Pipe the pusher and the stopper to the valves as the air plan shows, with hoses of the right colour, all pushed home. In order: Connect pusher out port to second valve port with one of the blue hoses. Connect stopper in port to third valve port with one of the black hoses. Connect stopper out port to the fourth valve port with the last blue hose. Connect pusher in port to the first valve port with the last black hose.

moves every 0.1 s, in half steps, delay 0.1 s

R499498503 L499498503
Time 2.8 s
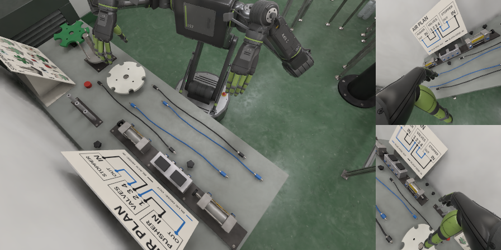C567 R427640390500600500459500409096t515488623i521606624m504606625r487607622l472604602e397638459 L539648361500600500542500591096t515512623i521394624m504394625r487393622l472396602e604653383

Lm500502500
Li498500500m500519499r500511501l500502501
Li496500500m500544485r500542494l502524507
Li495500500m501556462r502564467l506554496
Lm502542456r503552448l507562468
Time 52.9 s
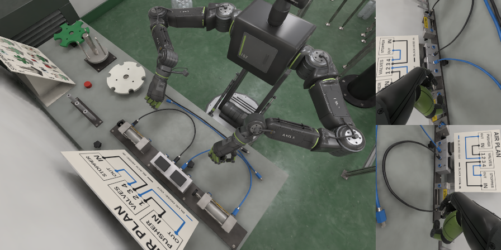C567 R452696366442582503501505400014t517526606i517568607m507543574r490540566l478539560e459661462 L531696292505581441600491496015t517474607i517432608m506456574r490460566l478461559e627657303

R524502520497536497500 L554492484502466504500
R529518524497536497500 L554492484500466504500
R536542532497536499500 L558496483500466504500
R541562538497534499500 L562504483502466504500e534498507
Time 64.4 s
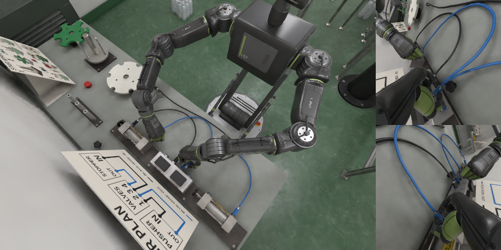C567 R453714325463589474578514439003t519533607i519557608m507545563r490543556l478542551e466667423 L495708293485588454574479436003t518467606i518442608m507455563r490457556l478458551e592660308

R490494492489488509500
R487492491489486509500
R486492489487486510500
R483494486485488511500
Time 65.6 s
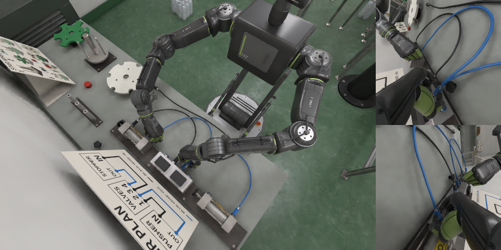C567 R450713322460581457585516450001t525535606i518557608m507545563r490543556l478542551e466670425 L495707294485588454574479436003t518467606i518442608m507455563r490457556l478458551e592661308

R507500510
hold
Rt498519487i505480485
Rt498521486i505478483
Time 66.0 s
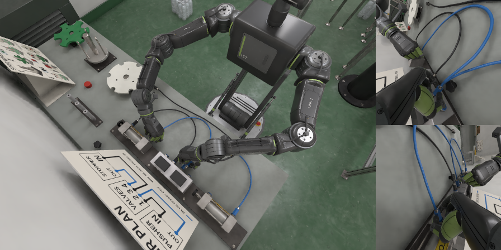C567 R451713323459580457585516449002t523535606i518557609m507545563r490543556l478542551e465670427 L495708293485588454574479436003t518467606i518442608m507455563r490457556l478458551e592660308

hold
R503496503
hold
hold
hold
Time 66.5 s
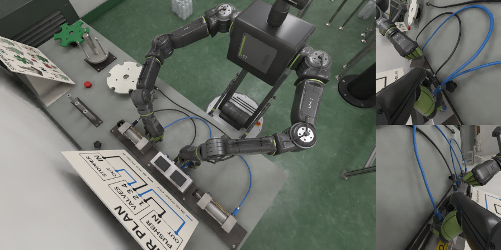C567 R451713323459581457585516449002t523534606i518557609m507545563r490543556l478542551e465670427 L495708293485588454574479436003t518467606i518442608m507455563r490457556l478458551e592660308

Rt499514492i503485491
R504498505t500502499i501497499
R505498506t500498500i500501500
Rt500496500i499504499
Rt499493499i499509498m500499502r500499501l500499501
Rt497491501i499511498m500499505r500500503
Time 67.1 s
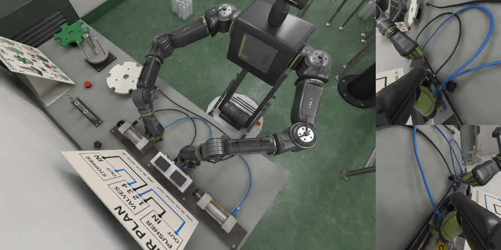C567 R451713323459580457585516449005t523532607i518560610m507545563r490543556l478542551e465670427 L495707293485588454574479436003t518467606i518442608m507455563r490457556l478458551e592660308

Rt495496500i499507499m500500506r500499504l501498505
Ri500502500m500500506r500497505l500499503
Ri500499500m500500506r500498506l501498506
R502498499t499501500r500500504l500499504
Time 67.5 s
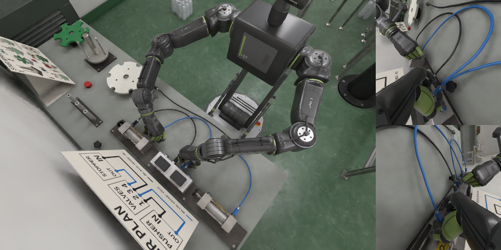C567 R451713324459580457585516449016t519525607i517569608m507545569r490542560l479540554e465670427 L495708293485588454574479436003t518467606i518442608m507455563r490457556l478458551e592660308

R503492501i500499500m500499503r500501503l501499504
R509478509r500500502l500500502
R513464518500504500500 L496498506
R516454526499512498500r500499501 L485498520
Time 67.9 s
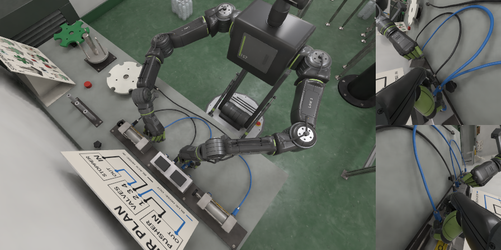C567 R452710325459580457584516449014t518526607i517568608m507544574r490541565l479539559e464669429 L495708293485588454574479436003t518467606i518442608m507455563r490457556l478458551e592660308

R515450533497520497500m499500501 L468498536
R508452538496526495500 L448496554
R496460541496530495500 L439496565
R481470541495532494500 L444502560
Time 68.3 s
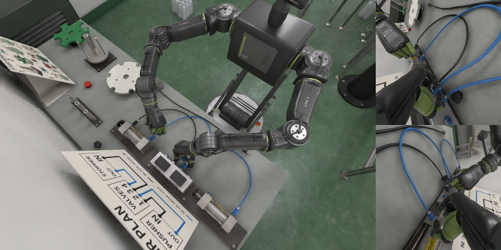C567 R454702331455581461577513437014t518526607i517568608m506543574r490540566l479539559e461665437 L488708301485588454574479436003t518467606i518442608m507455563r490457556l478458551e585660311

R470478540497532493500 L454510545
R465480540498532495500e493486538 L472524526e469510523
R467480539496532495500e496486539 L487526510t501488493e482510513
R467482539496532495500e497490537 L498514501t502485492i503513493e492506506
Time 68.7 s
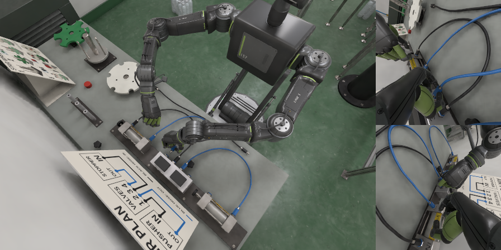C567 R446696342450582472557507418014t518526607i517568608m506543574r490540566l479539559e459661449 L477712311486588454574479436003t518467606i518442608m507455563r490457556l478458551e575662318

R467484543496530495500 L501502502501502502500t501488494i502511495
R467486550496530495500 Lt501489494
R473492552498526495500
R480496544498520496500
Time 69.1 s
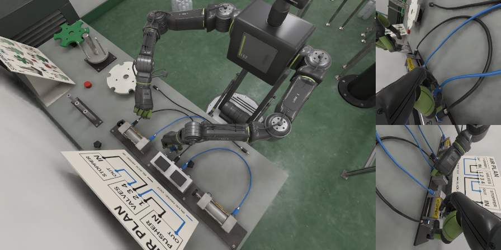C567 R439693351448583480539502408014t518526607i517568608m506543574r490540566l479539559e459661456 L476713311485588454574480436003t518466606i518442608m507455563r490457556l478458551e574662318

R487496530499514498500
R495496513
hold
R503498501
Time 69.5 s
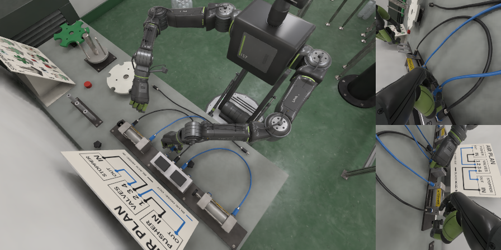C567 R436693358448584485529501404014t518526607i517568608m506543574r490540566l479539559e459660462 L476713311485588454574480436003t518466606i518442608m507455563r490457556l478458551e575662318

hold
hold
hold
hold
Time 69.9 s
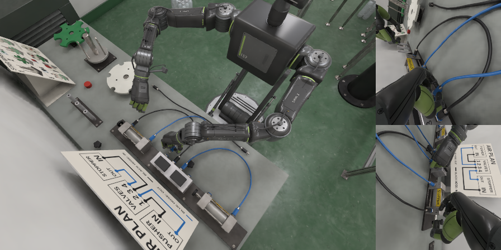C567 R436693358448584485529501404014t518526607i517568608m506543574r490540566l479539559e459660462 L476713311485588454574480436003t518466606i518442609m507455563r490457556l478458551e575662318

hold
hold
L504500498
L501504497501502497500
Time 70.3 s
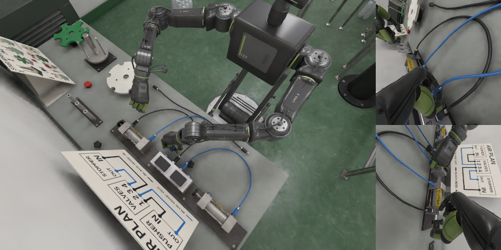C567 R436693358448584485529501404014t518526607i517568608m506543574r490540566l479539559e459660462 L476713311485588454574480436003t518466606i518442609m507455563r490457556l478458551e575662318

L499504494
L497502493502500499500
L497500493
L498498495
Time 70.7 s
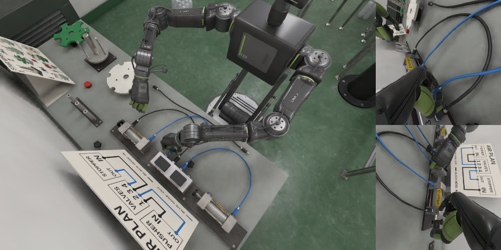C567 R436693358448584485529501404014t518526607i517568608m506543574r490540566l479539559e459660462 L475714309486588455573479435003t518466606i518442609m507455563r490457556l478458551e573663319

L498496495
L497498493
L497498493
L498496495
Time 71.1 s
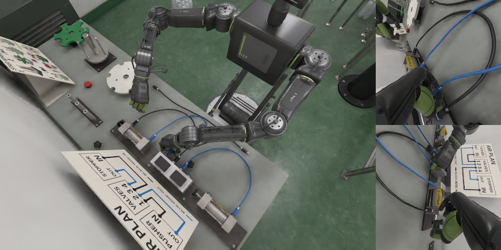C567 R436693358448584485529501404014t518526607i517568608m506543574r490540566l479539559e459660462 L474714308486589456573479435002t518466606i518442609m507455563r490457556l478458551e571663321

Lt501488495i503512493
Lt501486493i503514491
Lt501484491i502516489
Lt501482490i501518488
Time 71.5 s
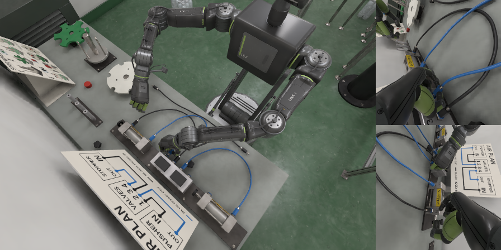C567 R436693358448584485529501404014t518526607i517568608m506543574r490540566l479539559e459660462 L474714307486588456573479435002t519466606i522442608m507455563r490457556l478458551e570663321

Lt502480489i503519487
Lt502478487i504521485
L503496497
hold
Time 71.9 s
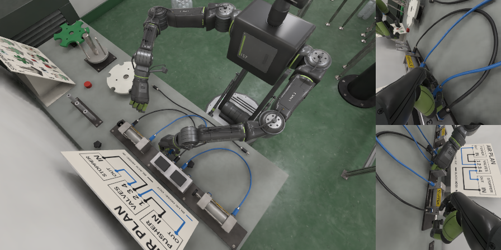C567 R436693358448584485529501404014t518526607i517568608m506543574r490540566l479539559e459660462 L474714308486588456573479435002t519466606i518442608m507455563r490457556l478458551e570663321

L501494493495504504500
L497492488493510508500
L495490485489514509500
L494490481487514510500
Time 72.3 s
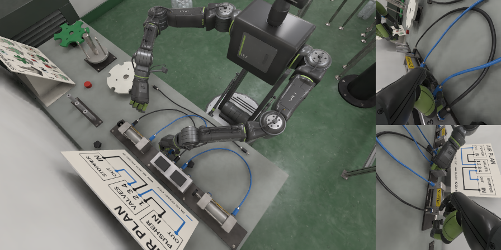C567 R436693358448584485529501404014t518526607i517568608m506543574r490540566l479539559e459660462 L473714307482587454570479432002t521465605i518442608m507455563r490457556l478458551e571664321

L492490482490514511500
L490490478488512512500
L487492475491508509500
R501500497 L485492472
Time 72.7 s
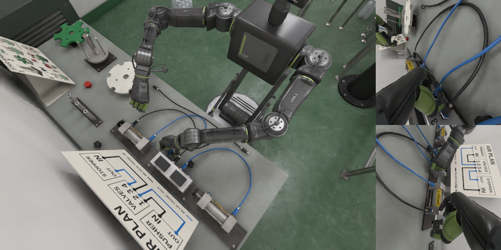C567 R436693358447584485529501404014t518526607i517568608m506543574r490540566l479539559e459661462 L472714306471582450564478426001t524465605i518442608m507455563r490457556l478458551e573665320

L486492473
hold
L493494479
L499494487
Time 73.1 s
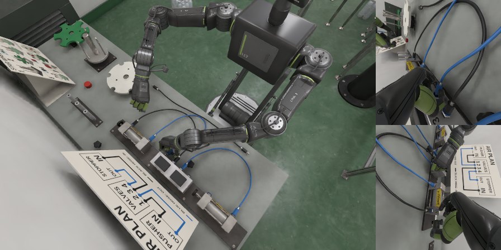C567 R436693358447584485529501404014t518526607i517568608m506543574r490540566l479539559e459661461 L471713306469581450562477425000t527464604i518442608m507455563r490457556l478458551e572666320

L503496492
L506498499499498503500
L506498499
hold
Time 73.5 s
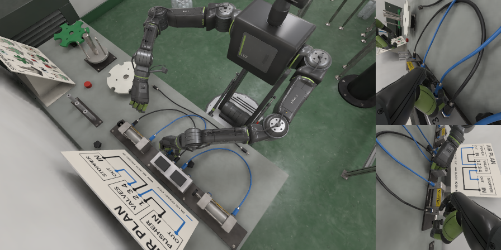C567 R436693358448584485529501404014t518526607i517568608m506543574r490540566l479539559e459661461 L472713306468580449563478426000t525464604i518442608m507455563r490457556l478458551e574666318

L504498498
hold
Lt499482490i505520486
Lt498492496i502510495
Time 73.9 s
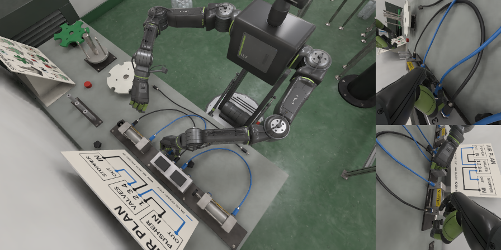C567 R436693358448584485529501404014t518526607i517568608m506543574r490540566l479539559e459660462 L472713306468580449563478426000t524464605i518442609m507455563r490457556l478458551e575666318

Lt500501500i500500501
Lt500503500i500498500
Lt500504500i499496499
Lt497507500i499492498m500501504r500501502l500501501
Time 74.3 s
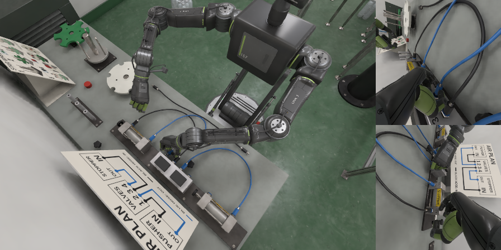C567 R436693358448584485529501404014t518526607i517568608m506543574r490540566l479539559e459660462 L472713306468580449563478426004t525466604i518439609m507455563r490457556l478458551e575666318

Lt496509502m500502507r500502506l501502505
Lt494510503i499496500m500502508r500501504l500502504
Lt493509503i500500499m500500506r500503504l501502504
L512500503504494498500t494507502i500501500m500499505r500502504l500501504
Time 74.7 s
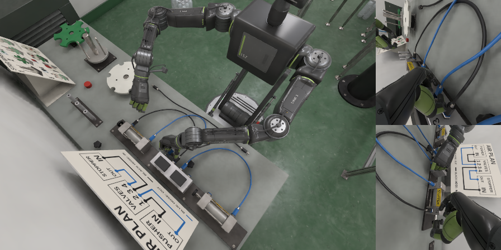C567 R436693358448584485529501404014t518526607i517568608m506543574r490540566l479539559e459660462 L472713306469580449563478426013t519473606i517433608m507457570r490459560l478460555e575666318

L520500515505486498500t495504501
L522498525507480497500t498501500e513486490
L522498525509478496500t500499500r500500502l501500502
L517498519505486498500t502497500r500499502
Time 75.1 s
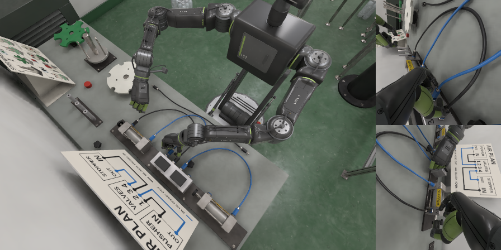C567 R436693358448584485529501404014t518526607i517568608m506543574r490540566l479539559e459661462 L476714309477583449571479433018t513478607i517433608m507456574r490461564l478461558e577664316

Lt503495499
Lt503495499
hold
Lt501499500i500503500
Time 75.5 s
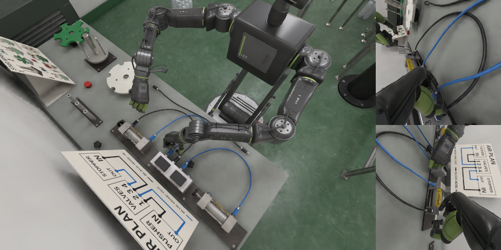C567 R436693358448584485529501404014t518526607i517568608m506543574r490540566l479539559e459661462 L477714311479584449574479436013t517473606i517433608m507456574r490460566l479461560e578663316

Lt501497500i501505500
Li501505500
Lt501496500i501505500
Lt500497500i500505500
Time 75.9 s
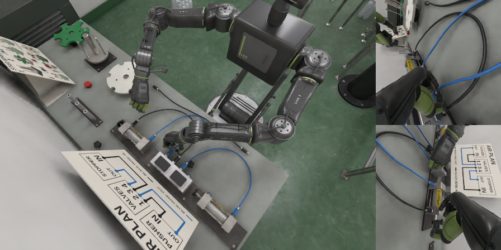C567 R436693358448584485529501404014t518526607i517568608m506543574r490540566l479539559e459661462 L477714311479584449574479436008t517470606i518438608m507456574r490460566l479461560e578663316

Lt500497500i500505500
Lt500502500i501505500
Li501505500
Li501505500
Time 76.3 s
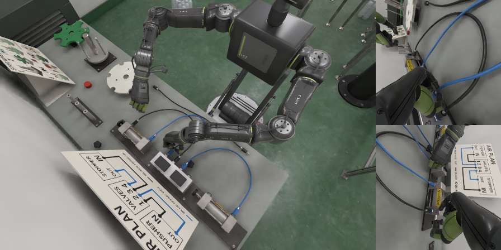C567 R436693358448584485529501404014t518526607i517568608m506543574r490540566l479539559e459661462 L477714311479584449574479436004t518470606i519445608m507456574r490460566l479461560e578663316

Lt500498499i500501499
Lt501491497i501506496m500500499r500500498l500500499
Lt500495500i500505499m500500501r500499500l500499500
Lt500496501i500504500l500500501
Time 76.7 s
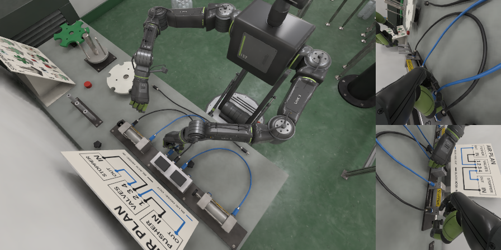C567 R436693358448584485529501404014t518526607i517568608m506543574r490540566l479539559e459661462 L477714311479584449574479436000t518466606i519448607m507456573r490460565l479461559e578663316

Lt500497499i501503498m499500500r500500501l501500500
Lt501488494i502510493m500500497r500500497l500500498
Lt501488494i502511493l501500497
Lm500500497
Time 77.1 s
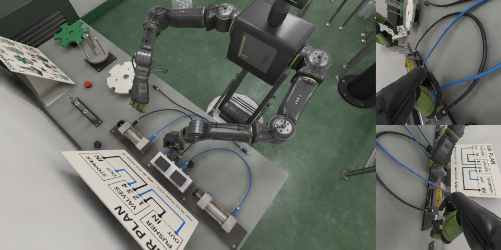C567 R436693358448584485529501404014t518526607i517568608m506543574r490540566l479539559e459661462 L477714311479584449574479436000t518465606i520448608m506456572r490459564l479461558e578663316

Lm500500497r500500497l501500497
Lm500500497
L500498496m500500497r500500497l500500498
L497498493500502500500m500500497r500500497l500500498
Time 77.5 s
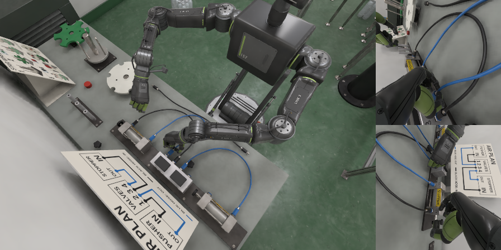C567 R436693358448584485529501404014t518526607i517568608m506543574r490540566l479539559e459661462 L477714311479584450574479436000t518465606i520448608m506456568r490460561l479461555e578663316

L493498490t501487494i502512492m500500497l500500498
L491498484500502500500t501485492i502514490m500500497r500499497l500499498
L490496483500504500500t501483491i503516489m500500497l500499498
L489496481t502481489i504518487
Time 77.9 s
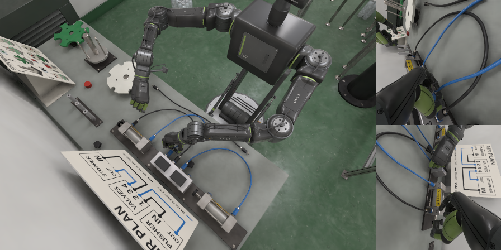C567 R436693358448584485529501404014t518526607i517568608m506543574r490540566l479539559e459661461 L476714310479584451572479433000t518465605i519448607m506456565r490459557l479460552e576664317

L488496477499502503500t502479488i504519486m500499498r499499499l500499499
L488498479499504503500t503478487i505520485l500499499
L490496478t502478488r500499499
Lr500498499
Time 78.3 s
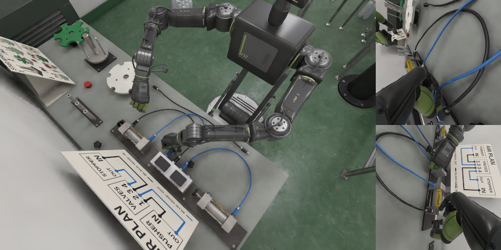C567 R436693358447584485529501404014t518526607i517568608m506543574r490540566l479539559e459661461 L475714309477584451570479432000t519464604i519448606m506455563r490458557l478459551e575664318

L495496485
L503496492
L508496499
L512496501
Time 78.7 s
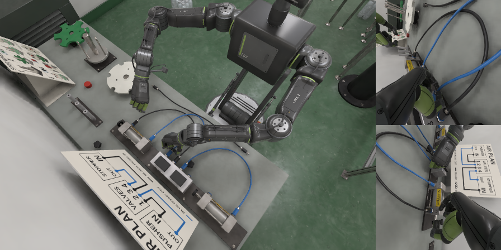C567 R436693358448584485529501404014t518526607i517568608m506543574r490540566l479539559e459661461 L475714310476584450570479432000t518464605i519448607m506455563r490457556l478458551e576665317

L512498501
Lt503478487
L507498501
Li505521484
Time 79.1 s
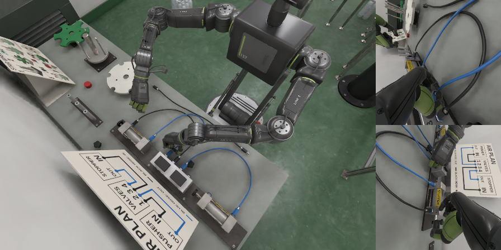C567 R436693358448584485529501404014t518526607i517568608m506543574r490540566l479539559e459661462 L476714310477584450570479432000t518464606i519448607m506455563r490457556l478458551e577664316

Lt503478486
R506498508500506500500 L503498501t502482490i504516488m500500501r500501501l500500501
R508498518500512500500 Lt501494496i501502495m500502504r500501502l501502503
R511500530500520500500 L502498499500500500500t500505500i499488499m500503508r500504506l501502505
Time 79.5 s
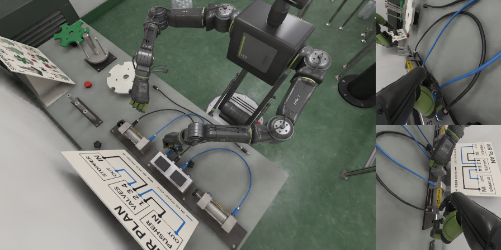C567 R436693359447584486526501403014t518526607i517568608m506543574r490540566l479539559e459661462 L476714310477584450570479432000t518464606i519448608m506455563r490457556l478459551e577664316

R515500537500528500500 Lt499509501i498485500m500501506r500502506l500501504
R515500544500532500500 L508484507t499512503i498485501m500500504l500501503
R516498545500532500500 L515468513t499507501i499493501m500499505r500500502l500500502
R517498547500534500500 L528456518501492502500t500502500i500499500r500500502e523468483
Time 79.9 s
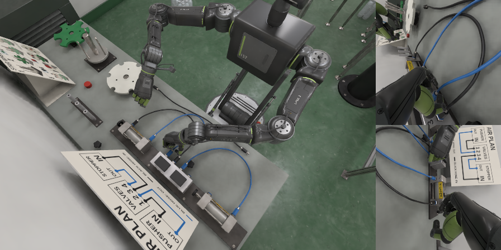C567 R439694368446584498505500400014t518526607i517568608m506543574r490540566l479539559e460661467 L477712311477584451570479432014t517473607i517432607m506457570r490460562l478461556e578664316

R517500547500534500500 L547450523499482503500r500500502l501500502
R514502546500534500500 L560452521499474503500r500500502
R514502546501534502500 L566458516500468504500r500500502l500500502
R515504548501534502500 L563470509500464504500l500500501
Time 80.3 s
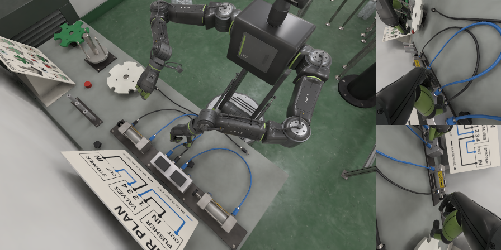C567 R442694379447584511479500402014t518526607i517568608m506543574r490540566l479539559e461660472 L487702315483583447580481444014t517474606i517432607m506457574r490460565l479461558e586656311

R517512547500534500500 L558484502500464504500l500500501
R516526550500534500500 L554492498500464504500
R516540554502534499500e503504512 L552492494500464504500
R516548554502532499500 L552492494500464504500
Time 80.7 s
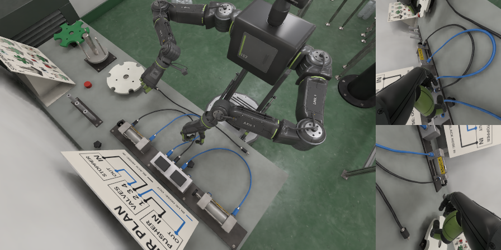C567 R445699391451584524454499411014t518526607i517568608m506543574r490540566l479539559e462662475 L500699315495582443593484468014t517474606i517432607m506457574r490460566l479461560e595653307

R517550552500530500500 L555492495500464504500
R515544544500526500500 L553492496498464505500e520486495
R509532531500520500500 L552492494497464503500e516486497
R506518517502510499500e500504500 L554490493499464503500e513498494
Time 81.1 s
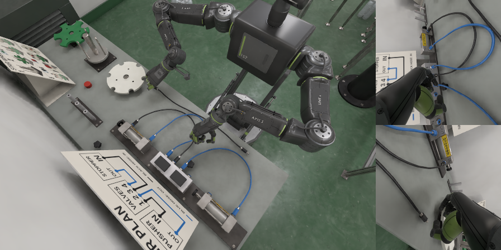C567 R448710401458584534437499423014t518526607i517568608m506543574r490540566l479539559e463664478 L512697314507582443599488495014t517474606i517432607m506457574r490460566l479461560e601652305

L555490495500464504500e517500494
L554492493500464504500e514492498
L556496492499464503500
R503498501 L555492495499464503500
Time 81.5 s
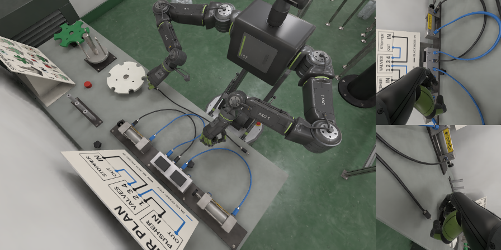C567 R448712403459584536435500424014t518526607i517568608m506543574r490540566l479539559e463665478 L526696312521582447596492525014t517474606i517432607m506457574r490460566l479461560e605651304

L554488493498464505500
L554494493498464505500
L557498494500464504500
L566514497499466503500
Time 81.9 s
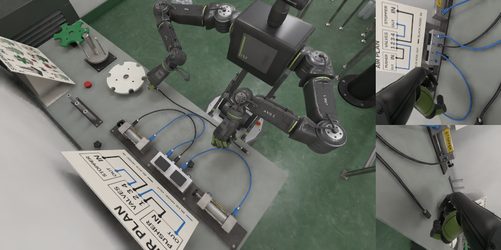C567 R448712403459584535435500424014t518526607i517568608m506543574r490540566l479539559e463665478 L536695311530583452588496548014t517474606i517432607m506457574r490460566l479461560e608651304

L576536499499468503500e531514495
L581552499499468503500e535504495
L581558499499470503500e534496498
R503498501 L567550498499478503500e530502499
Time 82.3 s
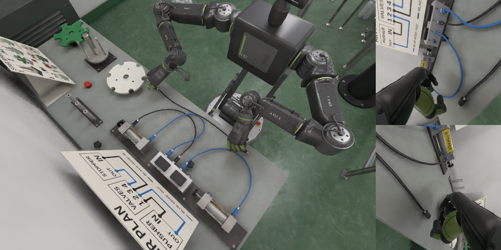C567 R448712403459584535435500424014t518526607i517568608m506543574r490540566l479539559e463664478 L553704310539583461573498568014t517474606i517432607m506457574r490460566l479461560e615652303

L548534500499484503500e523506498
L529518500501490502500e513510501
L512506501e506504499
hold
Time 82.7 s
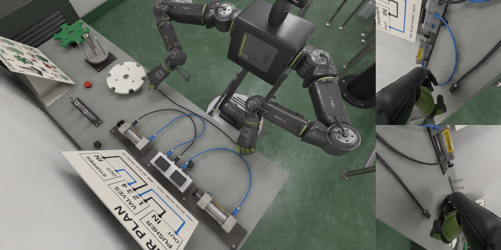C567 R448712403459584536435500424014t518526607i517568608m506543574r490540566l479539559e463664478 L562711310541584465566500575014t517474606i517432607m506457574r490460566l479461560e620653303

hold
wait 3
R502496499
hold
hold
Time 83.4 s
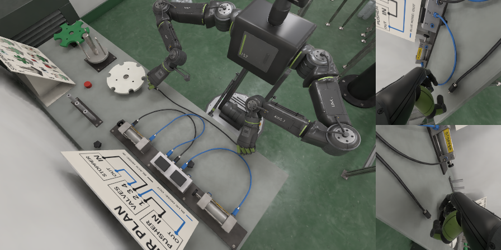C567 R448711403459584536435500424014t518526607i517568608m506543574r490540566l479539559e463664478 L562711310541584465566499575014t517474606i517432607m506457574r490460566l479461560e620653303

R498514501500498500500 L497518503500502500500
R495532502500494500500 L494536507500504500500
R493538503501494502500 L496540506498504501500
R496534502501494502500 L498534505498504501500
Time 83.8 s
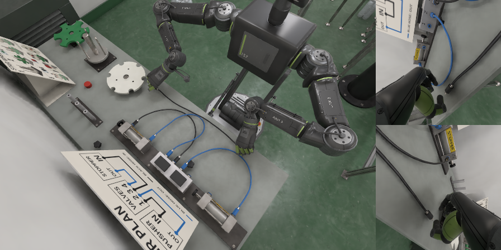C567 R447715403458584535436500423014t518526607i517568608m506543574r490540566l479539559e463665479 L562715311541584464567499575014t517474606i517432607m506457574r490460566l479461560e619656303

R501530502 L499530503
R503526501 L501526502
R503514501 L503516501
hold
